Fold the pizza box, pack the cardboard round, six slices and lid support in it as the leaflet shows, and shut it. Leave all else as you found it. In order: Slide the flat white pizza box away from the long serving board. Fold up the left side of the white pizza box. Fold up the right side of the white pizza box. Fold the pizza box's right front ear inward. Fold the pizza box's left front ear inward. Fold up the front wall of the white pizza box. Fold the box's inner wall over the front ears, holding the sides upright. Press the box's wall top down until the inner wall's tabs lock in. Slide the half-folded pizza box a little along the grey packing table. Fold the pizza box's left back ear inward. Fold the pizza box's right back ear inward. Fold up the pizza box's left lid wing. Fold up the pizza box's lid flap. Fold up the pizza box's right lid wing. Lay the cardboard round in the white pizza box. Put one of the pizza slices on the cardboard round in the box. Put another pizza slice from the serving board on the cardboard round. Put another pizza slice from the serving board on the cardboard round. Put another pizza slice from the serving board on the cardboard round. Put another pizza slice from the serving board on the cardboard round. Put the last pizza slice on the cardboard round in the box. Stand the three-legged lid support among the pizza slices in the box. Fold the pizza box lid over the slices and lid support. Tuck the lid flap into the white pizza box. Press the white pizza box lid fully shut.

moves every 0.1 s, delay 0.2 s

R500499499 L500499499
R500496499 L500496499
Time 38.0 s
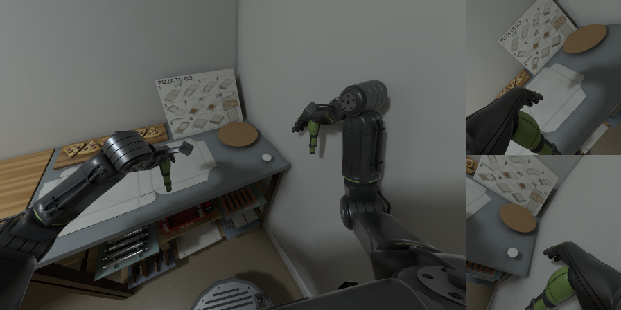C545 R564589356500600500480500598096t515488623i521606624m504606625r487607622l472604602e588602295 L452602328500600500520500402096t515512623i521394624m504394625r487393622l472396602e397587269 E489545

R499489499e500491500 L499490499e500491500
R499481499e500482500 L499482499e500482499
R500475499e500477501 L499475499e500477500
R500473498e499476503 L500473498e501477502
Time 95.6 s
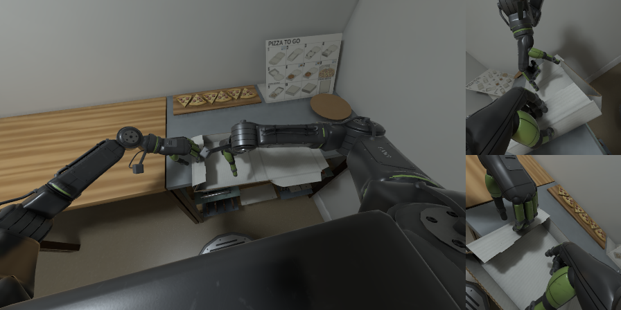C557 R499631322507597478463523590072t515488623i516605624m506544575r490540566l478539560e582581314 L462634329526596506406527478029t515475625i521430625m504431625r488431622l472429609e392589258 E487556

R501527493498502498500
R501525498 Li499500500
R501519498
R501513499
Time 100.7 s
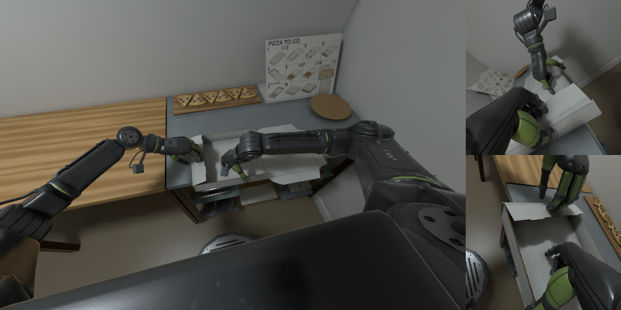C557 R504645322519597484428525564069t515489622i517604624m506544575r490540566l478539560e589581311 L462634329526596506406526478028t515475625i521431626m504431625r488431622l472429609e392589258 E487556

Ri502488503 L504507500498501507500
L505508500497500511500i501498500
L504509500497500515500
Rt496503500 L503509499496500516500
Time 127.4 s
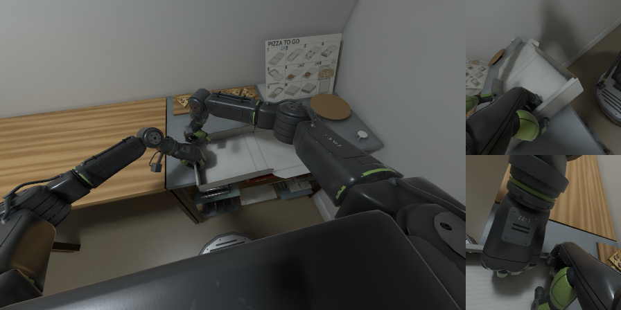C557 R469638353534594493409535521026t516515607i518569602m506544574r490540566l479539560e541574321 L462648329499600499401499483004t516454621i521435624m504436623r488437621l472434609e397587268 E487556

Ri497519506
Ri496520506
Ri496522507
Ri496522506
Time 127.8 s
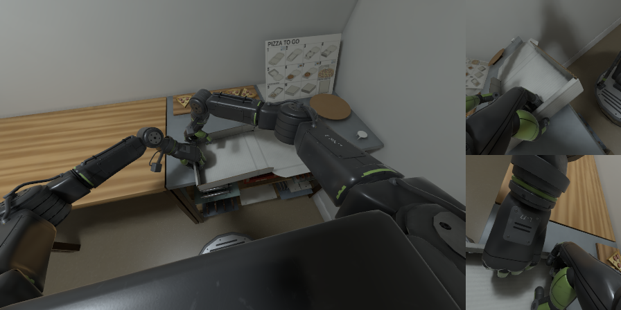C557 R469638353533594493408533521027t516515607i517572604m506544574r490540566l479539560e542574321 L462647330499600499401498483004t516455621i521435624m504436623r488438620l472434609e397587268 E487556

R504509500498502492500i496522505
R500491498497502492500 L501500500500500500500t502476488i499517494m500505499r500501500
R504474500499503495500i500503500e497482505 L501500498
R511467503501506500500i500497500 Lt499479489i499519493r500500501l500501500
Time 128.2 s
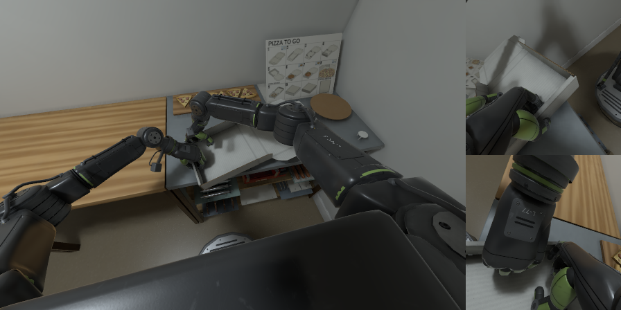C557 R471639352539592490411540522038t516515607i514593610m506544574r490540566l479539560e541573319 L463647329499600499401499483003t518454621i521434624m505438623r488441619l472434609e398587266 E487556

R520474510503510503500i502487498 Lt499480490i500521493m500506498
R525489514504513505500i502486498
R527499516504514507500i502489498 Li500521492r500502500
R527502517504514507500
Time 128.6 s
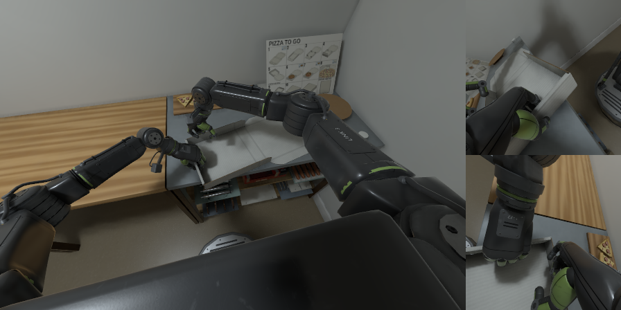C557 R478630356534594489413535536033t516515607i515583609m506544574r490540566l479539560e551568323 L463647328499600499401499483003t518454621i521434625m504438623r488441620l472435609e398587267 E487556

R527501517504515507500 Lt499478489r500501500l501501500
R526501516505515507500 Lr500498501
R526502516505515507500
R526502515505515507500e526502495
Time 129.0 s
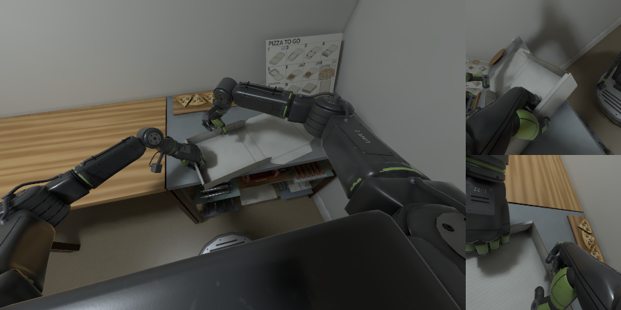C557 R490631365519598490422521559031t516515607i516579608m506544574r490540566l479539560e566570322 L463647328499600499401499483003t517454622i520434625m504438623r488441621l473436609e398587267 E487556

R527502515505515507500
R527502516505514507500 Lt498479489
R523510513504512506500
R517520509503510505500
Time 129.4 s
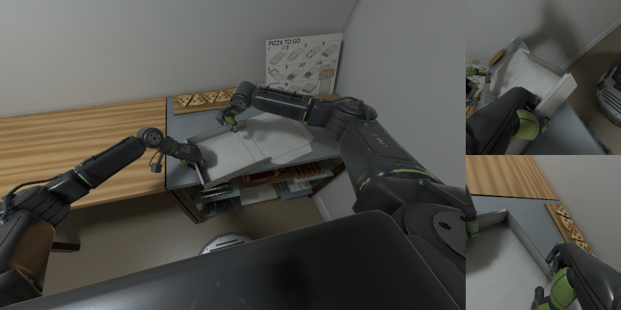C557 R499632371508599493434510574031t516515607i516579608m506544574r490540566l479539560e578572319 L463647328499600499401499483003t517454622i520434625m504438623r488440621l473436609e398587267 E487556

R510527505
R504529502501502501500
R500522499
R502516496
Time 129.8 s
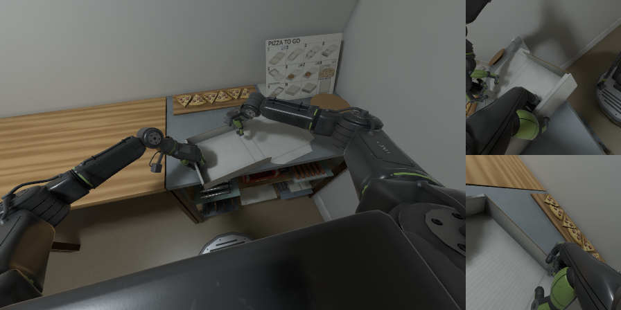C557 R503642376500600497441502581029t516515607i517575605m506544574r490540566l479539560e580578316 L463647329499600499401499483003t517454622i519434625m504438623r488440621l473436609e397587267 E487556

Ri499504503 Lt498479490i501521492
Ri499504504
Ri499505505
R502505496
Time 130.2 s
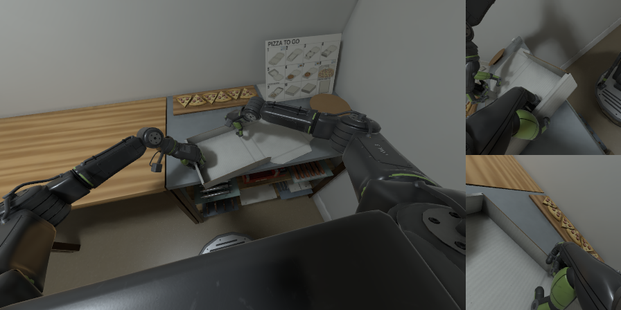C557 R503642376499600499441500581029t516515607i517575605m506544574r490540566l479539560e580579316 L463647329499600499402499483003t517454622i521434625m504438623r488440621l473436609e398587268 E487556

R502491496i499507506
R494485501497496497500i499506504e492487508
R482487508498491498500i499502501 Lt496479489
R476493511499488499500i500498498
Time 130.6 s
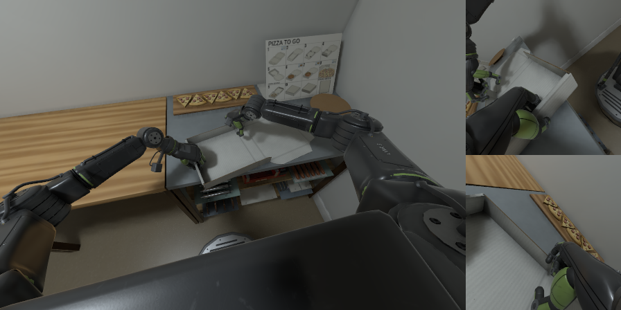C557 R503639375502600497439504579032t516515607i516581610m506544574r490540566l479539560e580576316 L463647329499600499401499483003t517454622i521434625m504438623r488440621l473436609e398587267 E487556

R475496513500487499500i501497497
R482496510500490500500i501497498
R493497503
hold
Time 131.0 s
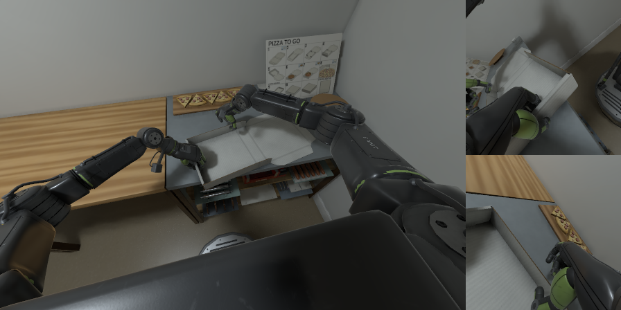C557 R493637380503600496426505568031t516515607i516579608m506544574r490540566l479539560e568574320 L463647328499600499401499483003t517454622i521434625m504438623r488440621l473436609e398587267 E487556

hold
R501500499
R501507498501500501500
R502515497503500501500
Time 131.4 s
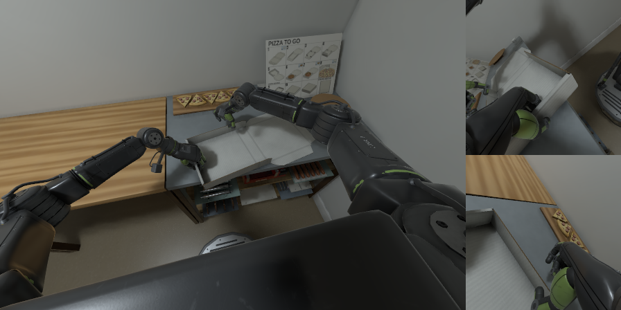C557 R493637381503600496426505567030t516515607i516578608m506544574r490540566l479539560e568575320 L463647328499600499401499483003t517454622i521434625m504438623r488440621l473436609e398587267 E487556

R504518498503500502500
R503517499503500502500
R502510499
R501503498
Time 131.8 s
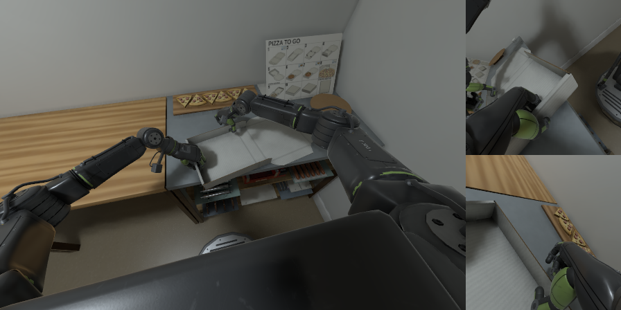C557 R494645380501600500426501567030t516515607i516578608m506544574r490540566l479539560e569579318 L463647328499600499401499483003t517454622i521434625m504438623r488440621l473436609e398587267 E487556

hold
R501501498
Rt500504499i500495500 Lt496481490
Lt495483491i499520492m501505498
Ri500495500 Lt495484492i499519492m501504498
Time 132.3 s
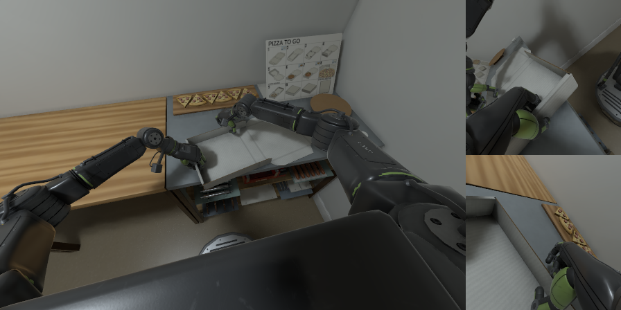C557 R494645381500600500426500567030t516516607i516577608m506544573r490540566l479539560e570579318 L463647328499600499401499483003t517454622i521434625m504438623r488440621l473436609e398587267 E487556

Rt501505500i501495500 Lt495485493i499519493m500504499
Ri501495500 Li500518493
Ri501495500 Lt495486494
Ri500495500
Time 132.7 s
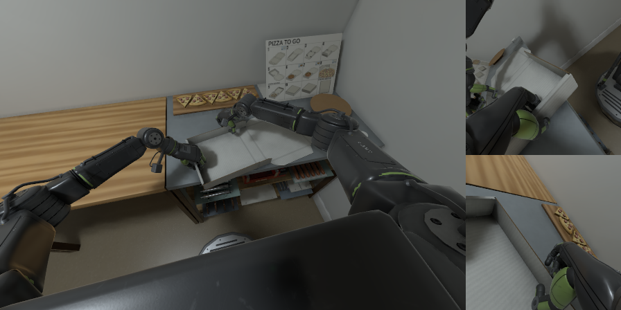C557 R494645381501600501426500567019t517522607i517570608m506544573r490540566l479539560e569579318 L463647328499600499401499483003t516455622i520435624m504438624r488440621l473436609e398587267 E487556

Rt500501500i500495500 Lm501503499
Rt500503500i500495500
Rt500504500i500495500
Rt501505500i501495500
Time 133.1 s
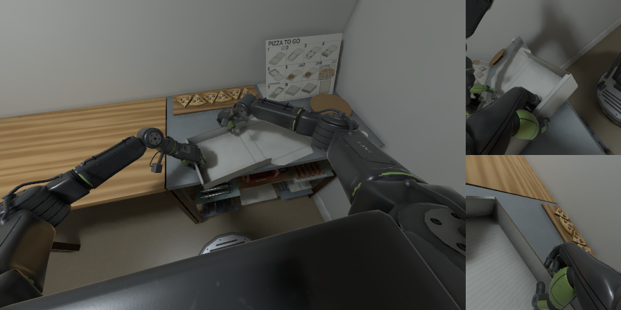C557 R494645381501600501426500567015t517524607i517565608m506544573r490540566l479539560e569579318 L463647328499600499401499483004t516455622i520435624m505438624r488440621l473436609e398587267 E487556

Rt501504500i501495500
Rt501504500i501495500
Rt500503500i500495500
Rt500504500i501495500
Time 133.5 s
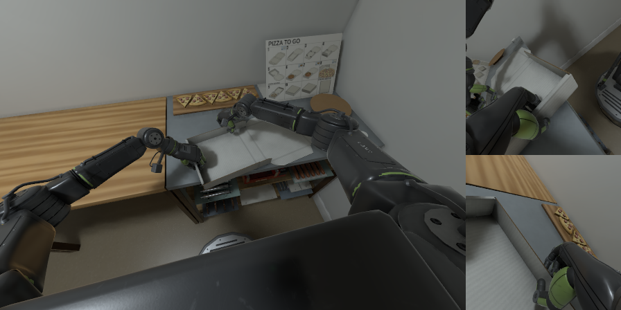C557 R494645381501600500426500567007t518529607i519559608m506544573r490540566l479539560e569579318 L463647328499600499401499483004t516455622i520435624m505438624r488440621l473436609e398587267 E487556

Rt500504500i501495500
Rt500504499i500499499
Rt500504499
Rt500504500
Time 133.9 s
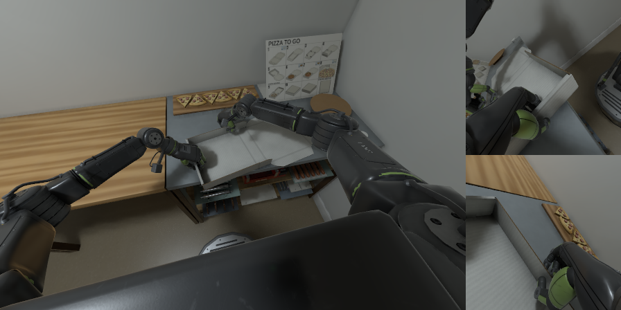C557 R494646380501600500426500567000t518534607i519554608m506544574r490540566l479539560e569579318 L463647328499600499401499483004t516455622i520435624m505438624r488440621l473436609e398587267 E487556

Li500517494
Rt500501499i500498499
Rt501506495i502493496m500500497r500500498l500500498
Rt501512492i502488493r500500497
Rt500507495i501493496m500500497l501500497
Rt500506497i500494497m500500497r500500497l501501497
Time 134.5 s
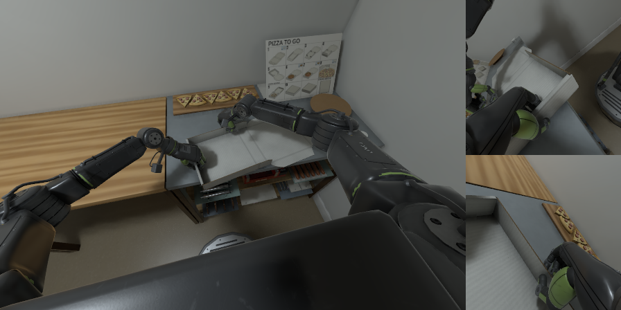C557 R494646381501600500426500567000t519537606i520554607m506544572r490540564l479539558e570579318 L463647328499600499401499483004t516455622i520435624m505438624r488440621l473436609e398587267 E487556

Rt499508496i500493496m500500497r500500497
R499498497500501500500t500509495i501492495m500500497r500500497l500500498 L498500498
R496498490500504500500t501511494i502490494m500500497r500500497l500500498 L489500495
R492499482500507500500t501512493i502489493m500500497l500500498 L479500492500501500500
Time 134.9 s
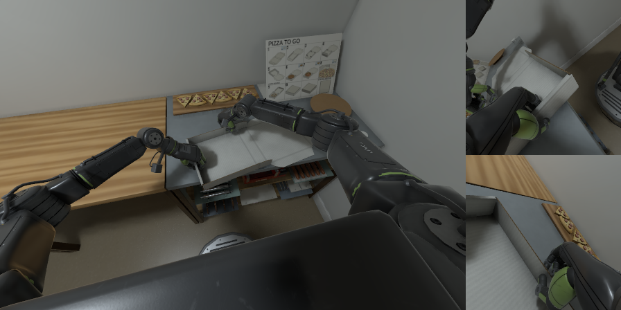C557 R494646380501600500427500568000t518537606i519554607m506544569r490540561l479540555e570579318 L463647328499600499401499483004t516455622i520435624m505438624r488440621l473436609e397587266 E487556

R490498479500509500500t501514492i503488492m500500497r500501497l500501498 L474500490500502500500
R489498478500509500500m500500497l500501498 L473500490500502500500
R489499479500509500500t501515491i503486491l500501498e498503499 L474500491500502500500t498486493i500516494
R491499481500508500500m500501498r499501498 L476501492500502500500t498485493m500505498r500503499l500501500
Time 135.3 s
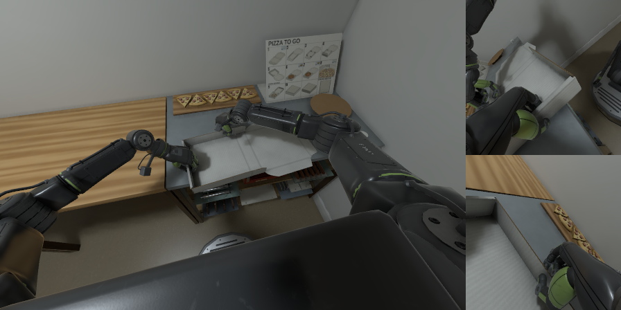C557 R490645372501600500436500577000t518537606i519554607m506544565r490541558l479541553e571581317 L453647325499600499401499485004t515456623i520436624m505437624r488439622l473436609e392586261 E487556

R495498488500505500500 L485504495
L494506498
Ri503486490r500502499l500501499 L498506499t500484493r500505498
hold
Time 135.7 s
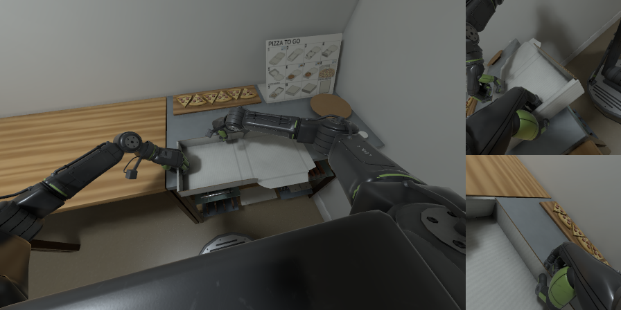C557 R488645368500600500443500582000t519538606i519554608m506545563r490542556l478541551e571582317 L447648323500600500401500487004t514456622i520437624m505437624r487439622l473437609e390585258 E487556

hold
Rt500508496i502492496r500499500
Rt499500500i500499500l500499501
Rt499498500i499502500
Rt499495500i498504499
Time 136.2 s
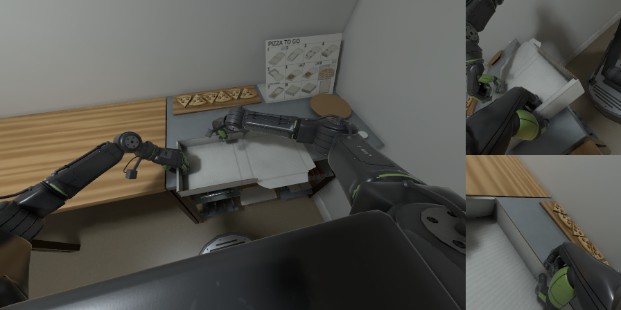C557 R488645368500600500443500582000t520537607i521554609m506545563r490542556l478542551e571582317 L447648323500600500401500487004t514456623i520437624m505438623r487439621l473437609e389585258 E487556

Rt499489499i498512499m500499503r500499502l501500501
Rt498481501i497523499m500500506r500499503l500500503
Rt497481510i496528513m500500506r500499507l501499503
Rt498477517i497530518m500500506l501498506
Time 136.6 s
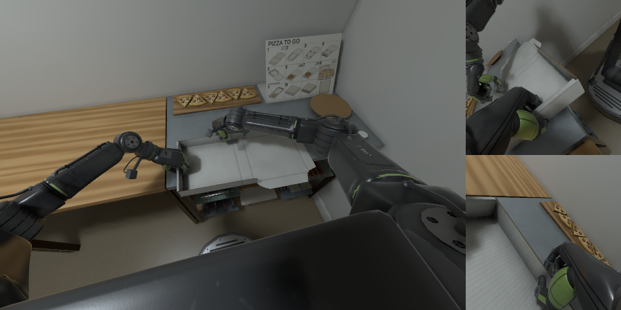C557 R488645368500600500442500582008t518530606i518562607m506544565r490541557l478541552e571582317 L447648323500600500401500487004t514456623i520437624m505438623r487439621l473437609e390585258 E487556

Rt500480515m500499505r500499504
Rt502485508i501509505m500499504r500499503l500500503 Lt501484493m500504499r501504499
Rt500493503m500500503r500500502l500500502
Rt500497501r500500502
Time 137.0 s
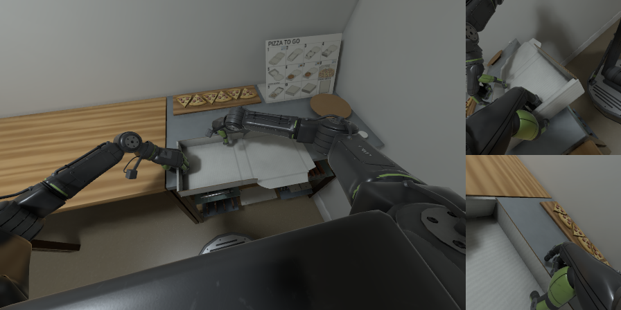C557 R488645368500600500442500582052t516503623i514596625m506544572r490540563l479539558e571582317 L447648323500600500401500487004t514456623i520437624m505438623r487439621l473437609e390585258 E487556

Rt498499500
Rr500500501
R500489500
R500470500t499499500
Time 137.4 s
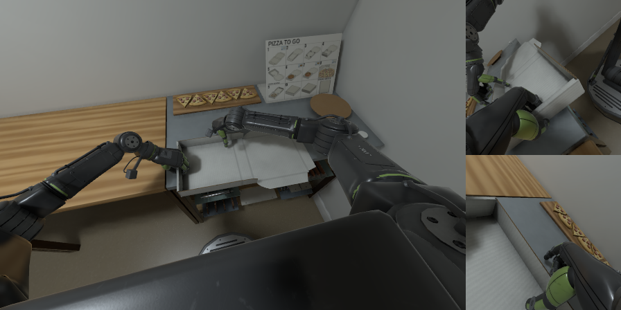C557 R488645368500600500442500582057t516498624i515596625m506544574r490540566l478539559e571582317 L447648323500600500401500487004t514456623i520437624m505437624r488439621l473437609e390585258 E487556

R504465509502500501500
R512477523504499503500
R518487533506498505500 Lt502484493r500505498
R519489537507498505500
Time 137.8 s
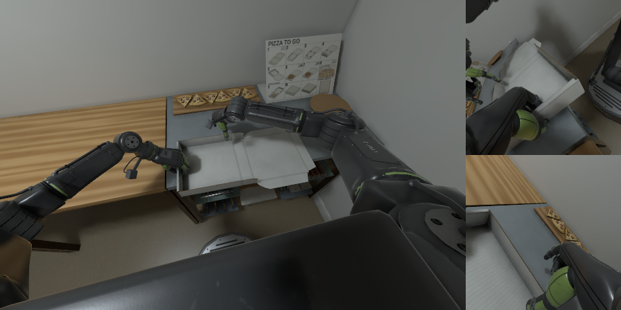C557 R490634373498600503442496581058t515497624i515596625m506544574r490540566l479539559e574577318 L447648323500600500401500487004t514456623i520437624m505437624r488439621l473437609e390585258 E487556

R517496533507499505500
R514507525506499504500
R510519515504499502500
R506529505e495510497
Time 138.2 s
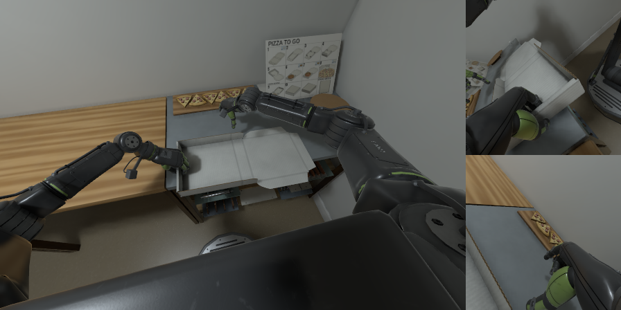C557 R497633388491599513441485579058t515497624i515596625m506544574r490540566l479539559e576577317 L447648323500600500401499487004t515456623i520437624m505437624r487439621l473437609e389585258 E487556

R505526493
R510512482
R512501476 L498505498
R510498474
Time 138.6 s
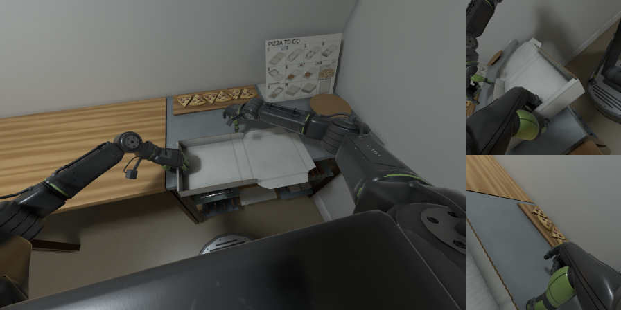C557 R502643384490599514441483579058t515497624i515596625m506544574r490540566l479539559e579581315 L447648323500600500401500487004t515456623i520437624m505437624r487439621l473437609e390585258 E487556

R502499473
R494500473
R487499476t501499500
R480498481
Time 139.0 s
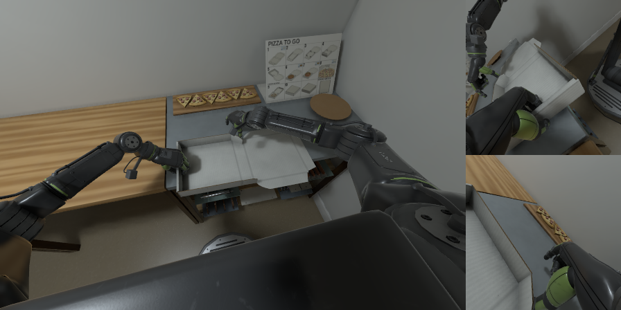C557 R501643373490599514441483579057t514498625i515596625m506544574r490540566l479539559e586584310 L446648323499600500401499487004t515456623i520437624m505438624r487439621l473437609e389585258 E487556

R476499487
R476499494 Lt503483493i500514495m499504499
R477499500t502500500e480501507
R478499505e479499508
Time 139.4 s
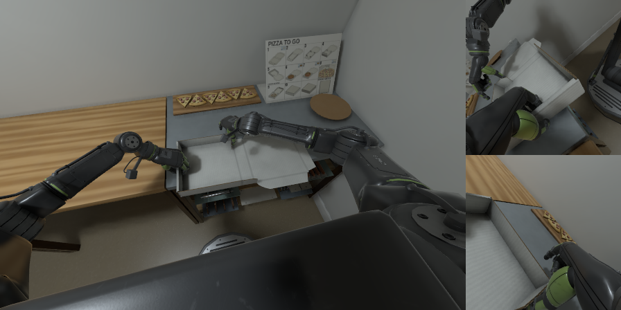C557 R492643369490599514440483579058t514497624i515596625m506544574r490540566l479539559e581587311 L447648323499600500401499487004t515456623i521437624m504438624r487439621l473437609e389585258 E487556

R482499509
R486499511t502501500
R491499509
R497499504t501502500
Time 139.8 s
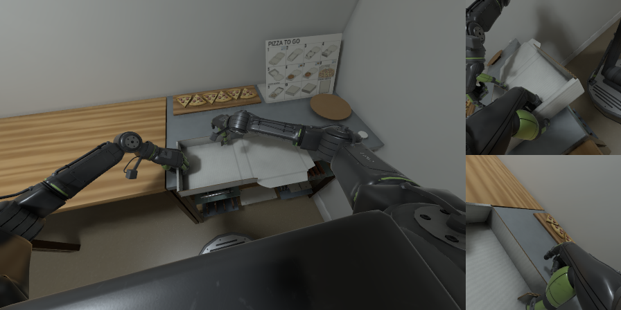C557 R485643373490599514440483579059t515496624i515596625m506544574r490540566l479539559e573587314 L447648323499600500401499487004t515457623i521437624m504438624r487440621l473437609e390585258 E487556

hold
Rt500502500
R503497496
R507492490
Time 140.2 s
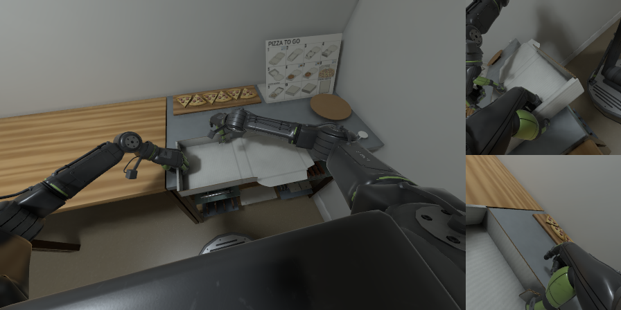C557 R484642373490599514440483579057t516497624i515596625m506544574r490540566l479539559e571587314 L447648323499600500401499487004t515457623i521437624m503438624r487440621l473437609e390585258 E487556

R514481488
R520467489t499501500
R523468481498498499500t499500500
R524484466496494496500e530485495
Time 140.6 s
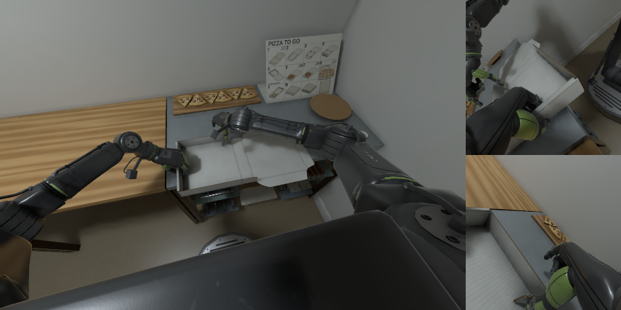C557 R490634369490598515441483579057t516498624i515596625m506544574r490540566l479539559e580584313 L447648323500600500401499487004t515457623i521437624m503438624r487440621l473437609e390585258 E487556

R524495456495491494500e529486493
R524498454494490493500e528487491
R525498454494489493500e526487490
R525498453494489493500
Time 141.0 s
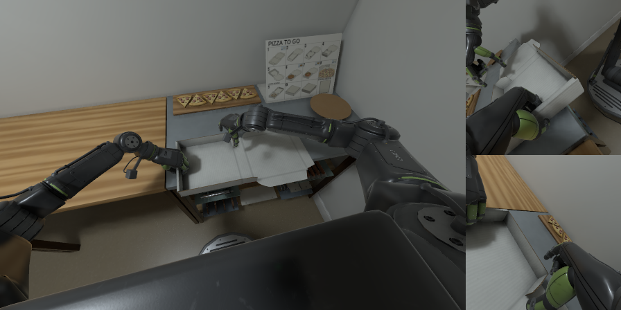C557 R502630350498600507430494571057t515498624i515596625m506544574r490540566l479539559e593578310 L446648323499600500401499487004t515457623i521437624m503438624r487440621l473437609e389585258 E487556

R525497453494490493500
R525497453494490493500
R525498453494490493500
R526498452493490492500
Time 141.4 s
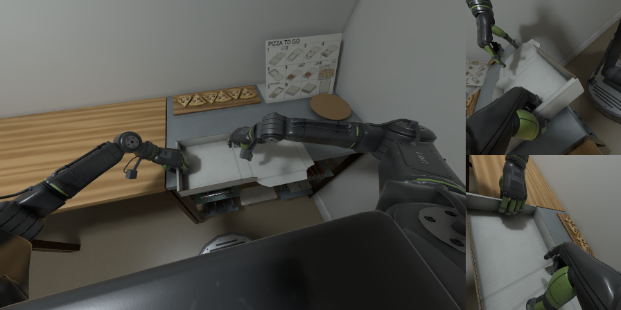C557 R512629332506600500421504561057t515498624i515596625m506544574r490540566l479539559e604573304 L446648323499600500401499487004t515457623i521437624m503438624r487440621l473437609e389585258 E487556

R527498452493490492500
R527499453494490493500
R525503455494490493500e518490485
R522509460495491494500e513493487
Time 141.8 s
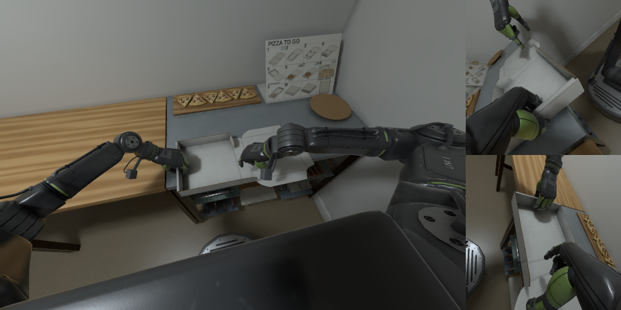C557 R525628312517598494414518547057t515498624i515596625m506544574r490540566l479539559e613569297 L446648323499600500401499487004t515457623i521437624m503438624r487440621l473437609e389585258 E487556

R516520471496494496500 Le500498502
R508534486498497498500
R504532504499499499500
R503516518
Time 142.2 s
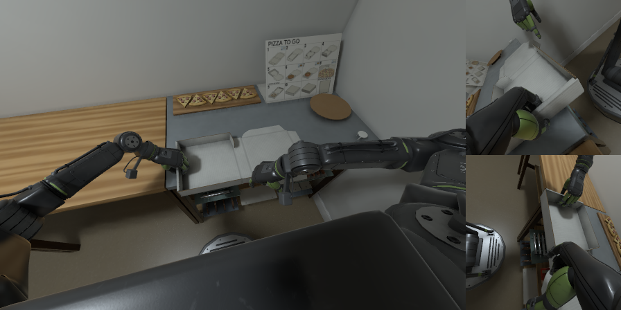C557 R532638300524597491411526538057t515498624i515596625m506544574r490540566l479539559e617569293 L446648324499600500401499487004t515457623i521437624m503438624r487440621l473437609e389584259 E487556

R501502526
R497498528
R491498525
R485498521
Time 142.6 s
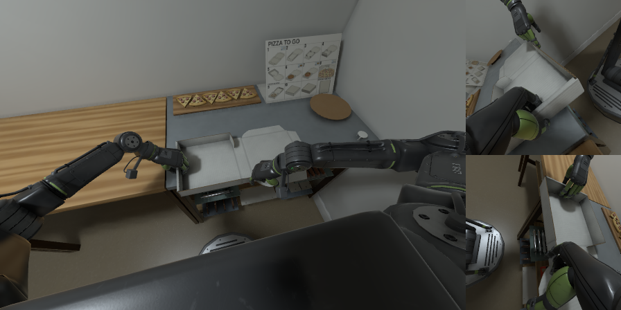C557 R532642309524597490411526537057t515498624i515596625m506544574r490540566l479539559e615570294 L446648323499600500401499487004t515457623i521438624m503438624r487440621l473437609e389584259 E487556

R479498516
R475499510
R474499503
R475499495i500503499
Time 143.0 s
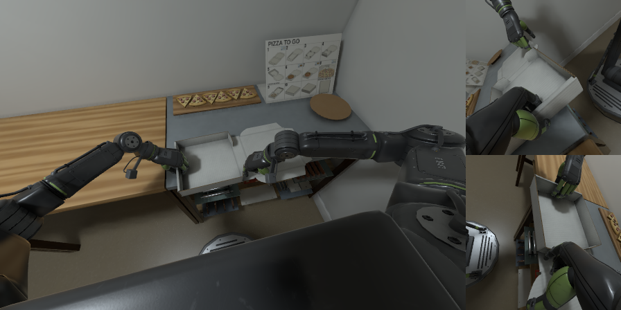C557 R524642317524597490411526537056t515498624i515594626m506544574r490540566l479539559e608573301 L446648323499600500401499487004t516457623i521438624m504439624r487441620l473437609e389584259 E487556

R478499489i500503499
R483499484e486506508
R488500482
R492500484
